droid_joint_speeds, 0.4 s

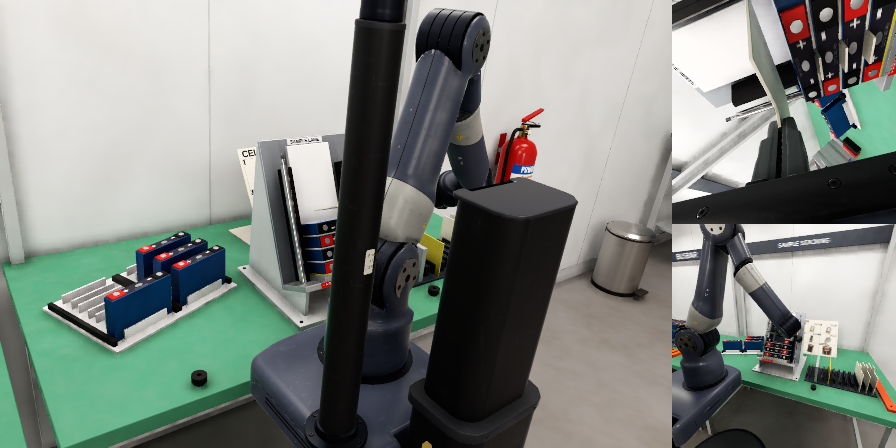R joints 75 28 112 63 85 -35, 319 -213 281, 78 51 -36, -44 6 -89, 2. Torso joints 506. Base. Camera -506 548 704, 71 -58 -40, -60 -80 8

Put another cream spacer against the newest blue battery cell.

[-0.05, 0.00, 0.08, 0.02, -0.04, -0.14, 1.00, 0.000, 0.000, 0.000, 0.000]
